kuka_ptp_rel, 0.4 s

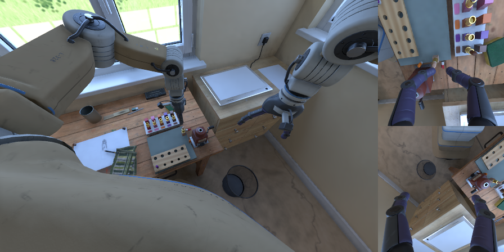R joints 109 11 -100 93 -83 17 81, 390 -124 298, 0 0 -100, 0 100 0, 126, tips 0 -74 146, 0 74 147. L joints 93 22 -115 86 -65 4 12, 419 214 142, 0 -2 -100, 79 62 -1, 21, tips 0 18 146, 0 -19 147. Torso joints 569. Base. Camera 84 27 675, 50 20 -84, 37 -93 0

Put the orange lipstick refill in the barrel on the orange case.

R: PTP_REL {A1 0.86, A2 -0.02, A3 0.39, A4 -0.14, A5 -0.56, A6 0.84, A7 -0.17}
L: PTP_REL {A1 1.14, A2 -5.72, A3 0.36, A4 8.95, A5 -0.54, A6 -3.06, A7 10.08}
L: GRIP(20.2)
L: SET_index({index_x 0.0, index_y 1.7, index_z -1.2})
SET_torso({t1 -6.7})
